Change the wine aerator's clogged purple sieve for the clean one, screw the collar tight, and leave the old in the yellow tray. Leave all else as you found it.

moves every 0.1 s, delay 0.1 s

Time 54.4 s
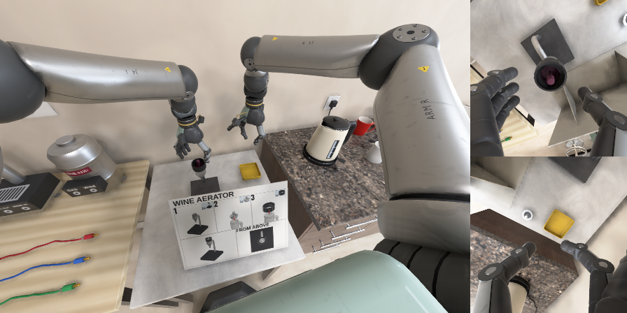C545 R514601381500600500426500567034t500473645i523602629m500525646r477602629e569518333 L459608364500600499592500461083t500551645i523450647m500450647r477450647e429513296

L499499498
L499500498500501500500t500497500i500501500m500501500r500501500
L500506498501506500500t500494500i500504500m500504500r500504500
L500513499501511500500t500495500
L501518499500514500500i500505500m500505500r500504500
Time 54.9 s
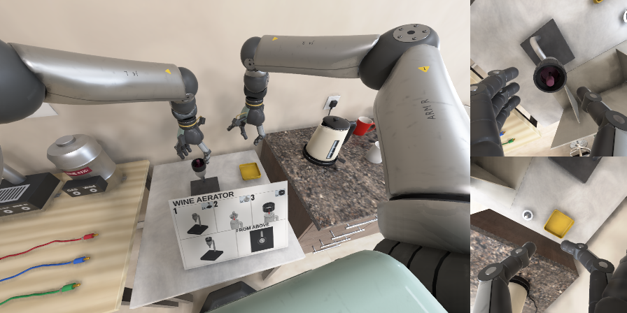C545 R514601381500600500426500567034t500473645i523602629m500525646r477602629e569518333 L459610364499600500590500455079t500548645i523452647m500452647r477452647e429513297

L502520499500515499500i500505500m500505500r500505500
L501518499500514499500t500499500i500505500m500505500
L500513499500511500500t500498500r500504500
L500509498500508500500t500497500r500503500
L500506498500506500500
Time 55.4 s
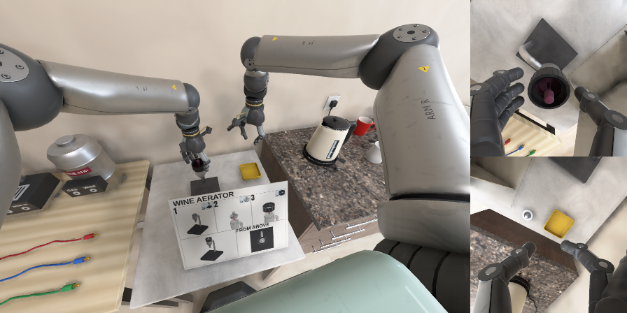C545 R514601381500600500426500567034t500473645i523602629m500525646r477602629e570518333 L460620364500600499576500435070t500546645i523458647m500458647r477457647e430517298

Lt500500499r500501500
L499500498t500494500i500504500m500504500r500503500
Lt500499500i500501500m500501500r500501500
Lt500496500i500502500m500502500r500502500
Lt500499500i500502500m500502500r500502500
L499499498t500495500i500505500m500505500r500505500
